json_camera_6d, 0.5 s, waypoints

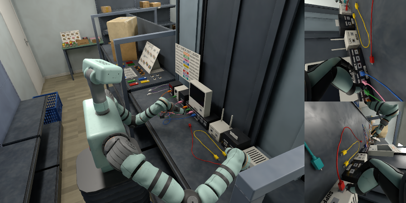R 434 294 974, 64 49 59, -37 -48 80, 14, tips 13 21 104, 13 58 105, 5 37 62. L 202 84 1305, 29 24 93, -93 -14 33, 17, tips 13 -19 104, 13 -60 105, 5 -37 62. Base. Camera 882, -7 -84 -53
{"right": {"position": [0.434, 0.294, 0.974], "rotation": [-0.676, 0.727, 0.123, -0.369, -0.478, 0.797], "gripper": 0.014, "thumb": [0.013, 0.021, 0.104], "index": [0.013, 0.058, 0.105], "middle": [0.005, 0.037, 0.062]}, "left": {"position": [0.202, 0.084, 1.305], "rotation": [-0.205, 0.961, -0.185, -0.935, -0.136, 0.328], "gripper": 0.017, "thumb": [0.013, -0.019, 0.104], "index": [0.013, -0.060, 0.105], "middle": [0.005, -0.037, 0.062]}, "base": [0.000, 0.000, 0.000]}

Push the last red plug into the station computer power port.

{"right": {"position": [0.435, 0.295, 0.974], "rotation": [-0.676, 0.727, 0.123, -0.369, -0.478, 0.797], "gripper": 0.014, "thumb": [0.013, 0.021, 0.105], "index": [0.013, 0.057, 0.105], "middle": [0.005, 0.037, 0.063]}, "left": {"position": [0.270, 0.131, 1.287], "rotation": [0.058, 0.974, -0.218, -0.998, 0.064, 0.021], "gripper": 0.017, "thumb": [0.013, -0.019, 0.104], "index": [0.013, -0.060, 0.105], "middle": [0.005, -0.037, 0.062]}, "base": [0.000, 0.000, 0.000]}
